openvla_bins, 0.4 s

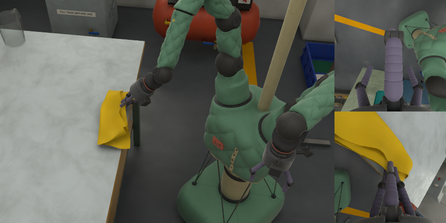R -178 -31 1564, -66 45 60, -74 -51 -44, 9. L 312 204 1165, -4 68 74, -64 -58 50, 102. Camera 2027, 4 -68 -73

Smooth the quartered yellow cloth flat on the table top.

101 113 115 122 169 89 18 128 128 128 128 128 128 255
